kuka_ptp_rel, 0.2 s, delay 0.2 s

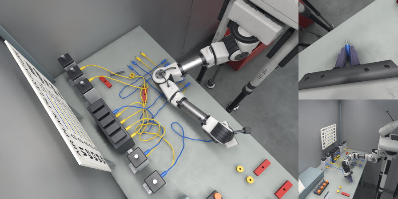R joints 28 74 -85 123 106 -89 -62, 475 264 896, -46 19 -87, 38 93 0, 13. Torso joints 634. Base. Camera 885 192 1846, -23 -32 -92, -76 64 -3

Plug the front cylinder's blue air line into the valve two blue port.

PTP_REL {A1 0.03, A2 1.35, A3 3.14, A4 0.71, A5 2.20, A6 -0.45, A7 3.53}
GRIP(0.5)
